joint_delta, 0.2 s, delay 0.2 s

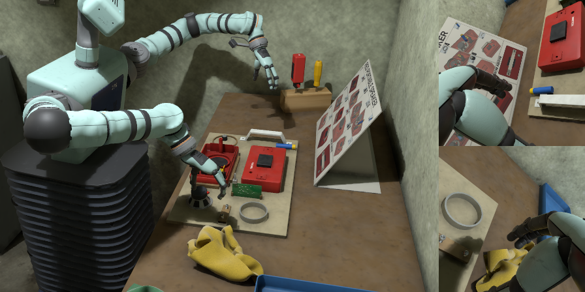R joints 115 78 -99 126 -141 80 -113, 527 -214 119, 0 -1 -100, 99 -16 1, 65, tips 13 0 105, 20 78 105, 6 78 105. L joints 80 92 -51 100 130 -74 9, 550 320 202, 0 0 -100, -77 64 0, 81, tips 13 10 103, 18 -89 104, 3 -89 105. Torso joints 156. Base. Camera 834 -1054 769, -27 82 -50, 95 30 -1

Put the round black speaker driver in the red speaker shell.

R480511519536534395418500t500500500i500499500m500500500
